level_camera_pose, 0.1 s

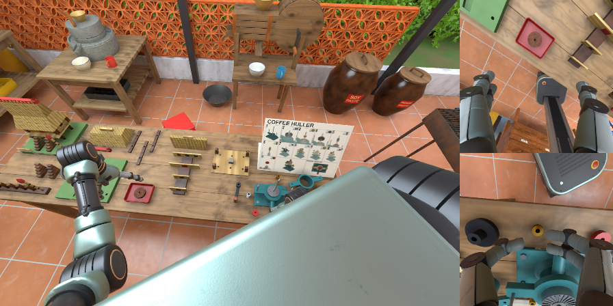R 249 883 214, 0 100 0, -100 0 -4, 31, tips 0 -26 129, 12 22 131, -12 22 131. L -429 669 270, 0 100 0, 90 0 44, 126, tips 0 75 145, 12 -74 147, -12 -74 147. Base. Head -26 57. Camera 1680, 0 84 54, 100 0 0
R562721304500600500400500496031t500500500i500500500m500500500 L393667317500600500590500544126t500500500i500500500m500500500 B500500500 E500500

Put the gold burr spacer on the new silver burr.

R562721304500600500400500496027t500503500
